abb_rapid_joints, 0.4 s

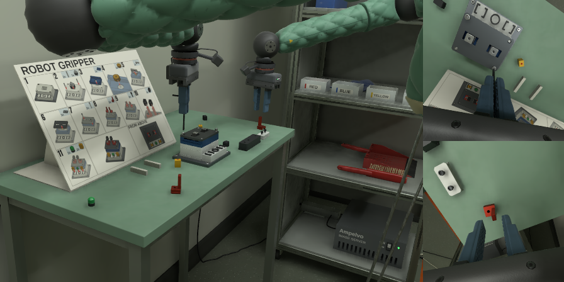R joints 80 35 -102 97 -101 73 -38, 776 -110 875, 0 0 -100, 98 21 0, 26. L joints 65 57 -79 115 73 -86 -84, 679 274 939, 0 0 -100, -62 78 0, 3. Torso joints 777. Base. Camera -243 906 1224, 74 -59 -32, -61 -79 4
T_ROB_R: MoveAbsJ [79.6,35.3,-101.5,96.9,-101.3,73.3,-38.1], vmax, fine, tool0;
T_ROB_R: g_MoveTo 26.2;
T_ROB_L: MoveAbsJ [65.4,56.7,-79.4,115.0,73.2,-86.0,-84.1], vmax, fine, tool0;
T_ROB_L: g_MoveTo 3.4;
Set_torso [777.3];
Set_base [0.0,0.0,0.0];

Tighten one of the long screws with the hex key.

T_ROB_R: MoveAbsJ [79.7,35.4,-101.5,97.0,-101.2,73.4,-38.1], vmax, fine, tool0;
T_ROB_L: MoveAbsJ [62.9,56.4,-76.2,115.0,72.4,-87.9,-34.4], vmax, fine, tool0;
T_ROB_L: g_MoveTo 0.0;
